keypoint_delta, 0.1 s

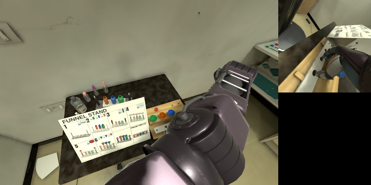R 257 693 291, -8 97 21, -94 0 -34, 43, tips 13 12 105, 20 67 105, 5 67 106, -8 34 55, -18 33 49. Base. Head -42 52. Camera 744, 0 79 61, 100 0 0

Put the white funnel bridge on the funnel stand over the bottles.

R499499501496501500504501503t500500500i500500500m500500500r500500500l500500500 B500500500 E500500
